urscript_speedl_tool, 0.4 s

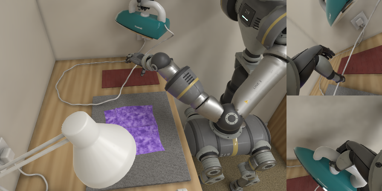R -8 380 985, -19 98 10, 48 0 88, 0, tips 13 29 103, 17 46 106, 4 38 101, -10 37 100, -23 44 91. L -24 575 795, -26 91 33, 57 42 -71, 70, tips 13 2 104, 18 -81 105, 3 -80 105, -10 -81 102, -23 -79 90. Camera 1633, 1 69 73, 100 -1 0

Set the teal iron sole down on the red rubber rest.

speedl(in_tool([0.000, 0.000, 0.000, 0.00, 0.00, 0.00]), a=5) # right
rq_move(255) # right
set_thumb([0.000, 0.000, 0.000]) # right
set_index([0.000, 0.000, 0.000]) # right
set_middle([0.000, 0.000, 0.000]) # right
set_ring([0.000, 0.000, 0.000]) # right
set_little([0.002, -0.003, -0.001]) # right
speedl(in_tool([0.030, -0.050, 0.034, 0.00, 0.00, 0.01]), a=5) # left
rq_move(34) # left
set_thumb([0.000, 0.000, 0.000]) # left
set_index([0.000, 0.000, 0.000]) # left
set_middle([0.000, 0.000, 0.000]) # left
set_ring([0.000, 0.000, 0.000]) # left
set_little([0.000, 0.000, 0.000]) # left
